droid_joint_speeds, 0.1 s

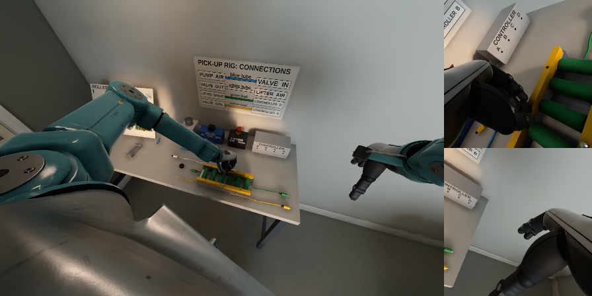R joints 70 31 -57 122 44 -108 68, 458 -114 347, 0 0 -100, 100 0 0, 96, tips 15 -12 123, 21 106 124, 4 106 125. L joints 83 51 -126 102 18 -35 89, 464 264 71, 0 1 -100, -98 20 0, 20, tips 16 -30 124, 24 -64 125, 6 -65 125. Torso joints 410. Base. Head 35 47. Camera 102 46 667, 56 39 -73, 57 -82 0

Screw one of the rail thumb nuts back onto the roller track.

[0.00, 0.00, 0.00, 0.00, 0.00, 0.00, 0.00, 0.00, 0.000, 0.000, 0.000, 0.000, 0.000, 0.000, 0.000, 0.000, 0.000, 0.68, -0.45, -1.12, -0.72, 0.29, 2.04, -1.18, 0.95, 0.000, 0.000, 0.000, 0.000, 0.000, 0.000, 0.000, 0.000, 0.000, 0.000, 0.000, 0.000, 0.00, 0.00, 0.00]
